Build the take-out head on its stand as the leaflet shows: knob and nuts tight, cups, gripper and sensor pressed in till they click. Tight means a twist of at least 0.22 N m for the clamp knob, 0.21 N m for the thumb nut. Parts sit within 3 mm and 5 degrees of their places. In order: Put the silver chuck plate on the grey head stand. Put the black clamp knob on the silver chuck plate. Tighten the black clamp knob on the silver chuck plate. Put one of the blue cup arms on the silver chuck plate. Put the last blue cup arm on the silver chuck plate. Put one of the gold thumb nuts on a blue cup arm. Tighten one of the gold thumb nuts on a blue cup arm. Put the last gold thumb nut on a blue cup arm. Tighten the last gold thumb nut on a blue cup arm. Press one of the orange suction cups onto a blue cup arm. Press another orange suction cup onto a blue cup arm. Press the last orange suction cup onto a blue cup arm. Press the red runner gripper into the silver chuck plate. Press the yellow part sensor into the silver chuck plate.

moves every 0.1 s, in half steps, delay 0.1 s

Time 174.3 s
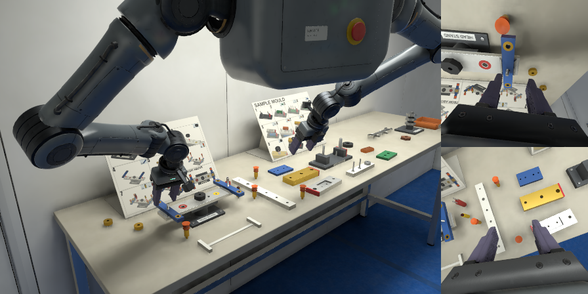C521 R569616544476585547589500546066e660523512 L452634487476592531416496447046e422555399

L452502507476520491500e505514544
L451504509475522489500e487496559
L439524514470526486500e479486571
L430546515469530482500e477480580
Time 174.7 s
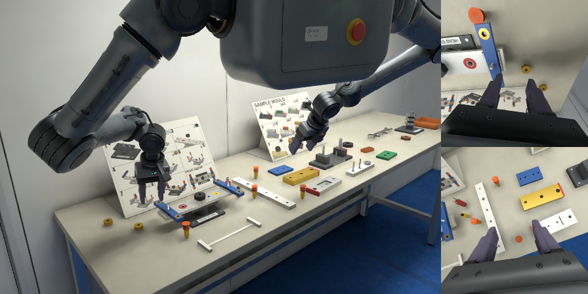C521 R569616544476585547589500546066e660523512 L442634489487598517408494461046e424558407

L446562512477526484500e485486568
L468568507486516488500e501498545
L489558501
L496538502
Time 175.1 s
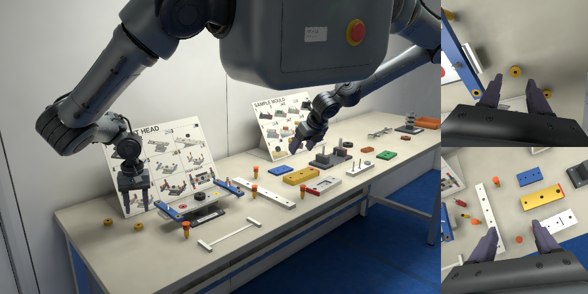C521 R569616545476585547589500546066e660524512 L430647491500600500402500479046e421556421

L497520500
L499506502500500500500
L500500500
hold
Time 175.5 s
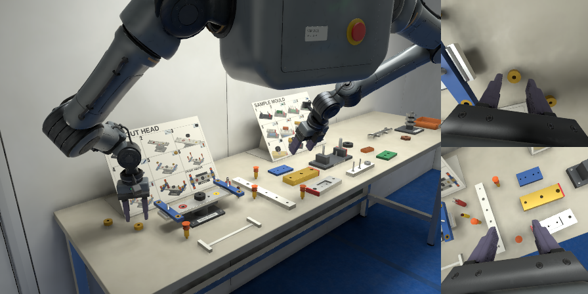C521 R569616545476585547589500546066e660523512 L430653491501600500402501480046e423557422

L498502499
L500514500
L502526501500500503500
L503532500
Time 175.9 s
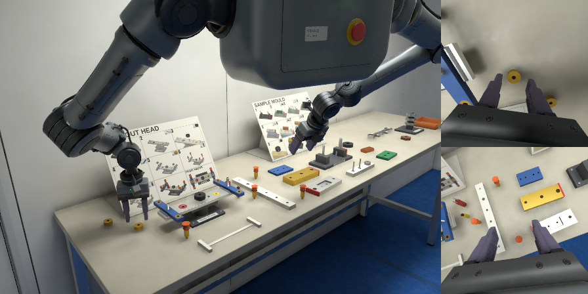C521 R569616545476585547589500546066e660523512 L429654491501600500402501480046e423557422

L501532498
L500524500
L500516500500500500460
L500508500500500500460
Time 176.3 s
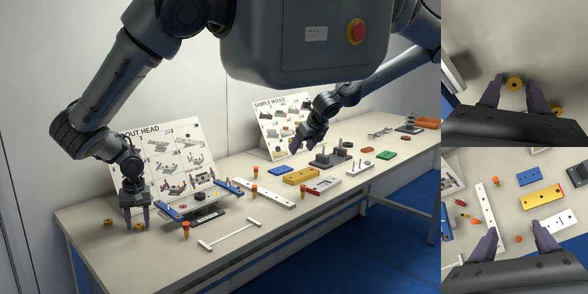C521 R569616545476585547589500546066e660523512 L430660491500600500402500480046e425559424

L500502500500500500460
hold
L500500500500500500460
hold
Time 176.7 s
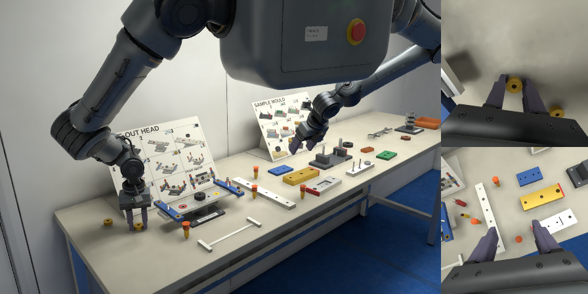C521 R569616545476585547589500546066e660523512 L430661491500600500402500480029e426559424

L500498500
L500486500
L502468501
L505446504
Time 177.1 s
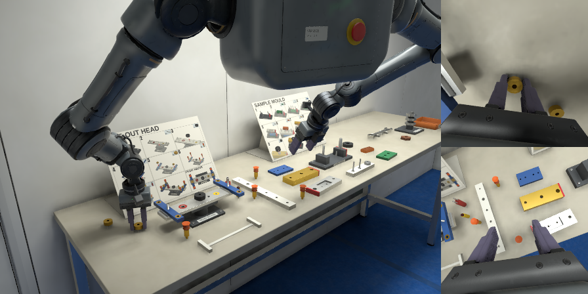C521 R569616545476585547589500546066e660523512 L430660491500600500402500480028e425559423

L512426507500498500500
L533414520500496500500e484482513
L554412532500496500500e478470542
L578430544498494499500e484464570
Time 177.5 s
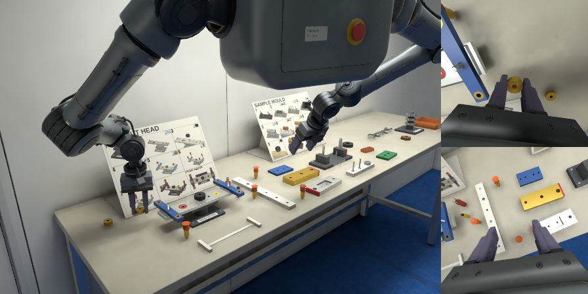C521 R569616544476585547589500546066e660523512 L434645493499600501402500478028e422556423

L593450551498492499500e495466590
L602468556498492499500e509468601
L604480556498492499500e521466606
L606484557500490500500e532462608
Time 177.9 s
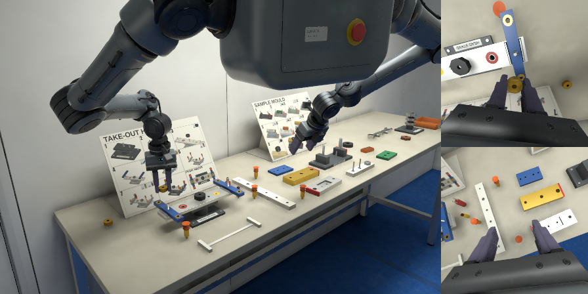C521 R569616545476585547589500546066e660524512 L453633504500600500404500473028e421549441

L605484559500490500500e544458610
L605484559500492500500e554454610
L603486557500492500500e566462599
L603492557500492500500e582484579
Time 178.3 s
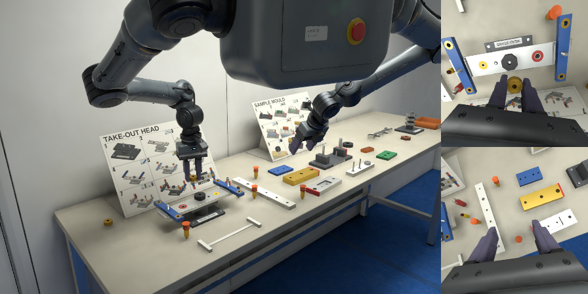C521 R569616545476585547589500546066e660524512 L477630517499600500406499466028e430539465

L600502555500492500500e594500563
L588520545500492500500e588510545
L566534534501494498500e573516527
L536536519e547514513
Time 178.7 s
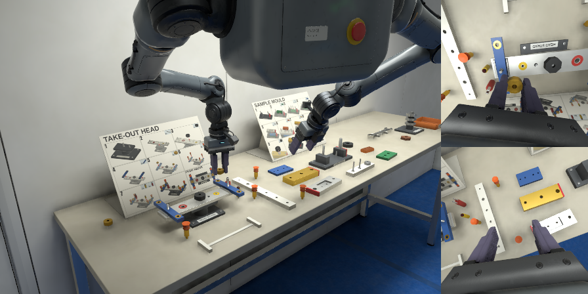C521 R569616545476585547589500546066e660524512 L498631529499600499408499460028e450538480

L514530509
L503518503
L500506500500500500500
hold
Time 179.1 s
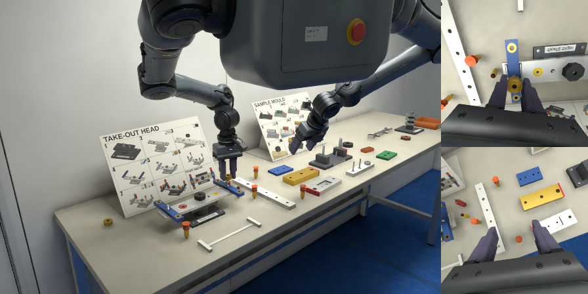C521 R569616545476585547589500546066e660524512 L503637531500600500409500459028e457541482

hold
hold
L500504500
L500508500498498499500
L501510498
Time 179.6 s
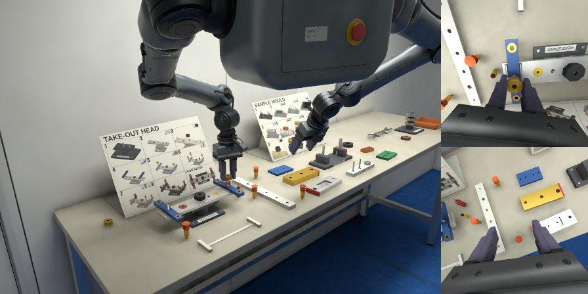C521 R569616545476585547589500546066e660524512 L503638531500600500409500459028e458541482

L500508500
L500508500
L500510500
L500510500
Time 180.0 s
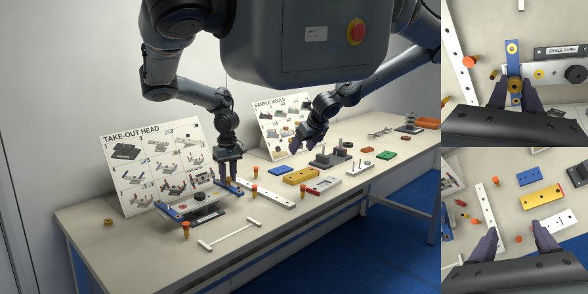C521 R569616545476585547589500546066e660524512 L503640531500600499409500458028e458542481

L500510500
L500508500
L500506500
L500506500
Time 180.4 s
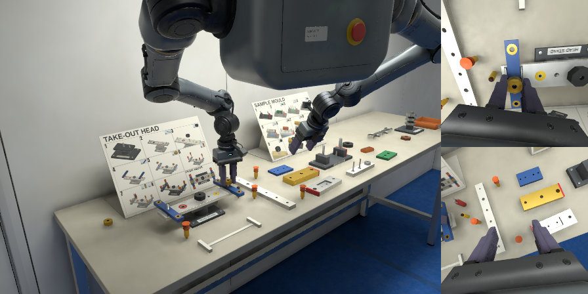C521 R569616545476585547589500546066e660524512 L503642531500600499409500459028e459543481

hold
L500506500
L500508500
L500510500
hold
L500500500
